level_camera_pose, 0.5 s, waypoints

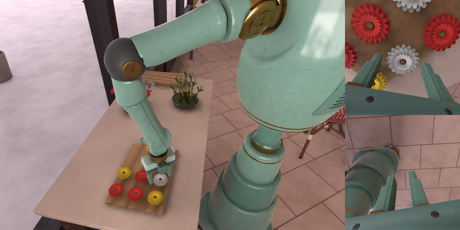R 552 547 1006, 0 100 0, 83 0 56, 22. L -49 681 462, 0 100 0, 89 0 45, 67. Base. Camera 1551, 0 63 77, 100 0 0
R638637501500600500583500556022 L488670365500600500589500545067 B500500500

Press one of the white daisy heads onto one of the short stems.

L488677365500600500589500545076
